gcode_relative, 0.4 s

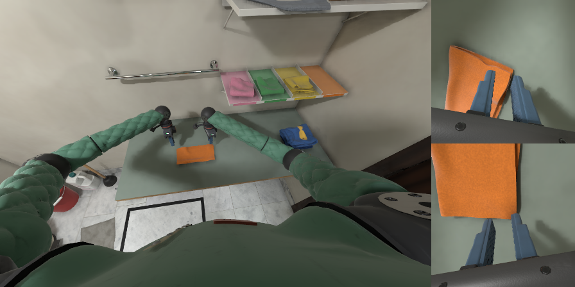R 701 -61 831, -13 0 -99, 97 20 -13, 22. L 714 185 837, -33 -5 -94, 94 9 -33, 22. Base. Head -9 54. Camera 136 -9 1602, 57 -9 -82, -15 -99 0

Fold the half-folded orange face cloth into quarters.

T1 G91 G1 X-5.4 Y22.6 Z7.0 A0.0 B-2.1 C13.1 S22.3
T2 G91 G1 X5.3 Y39.4 Z17.7 A0.8 B-3.9 C5.9 S21.9
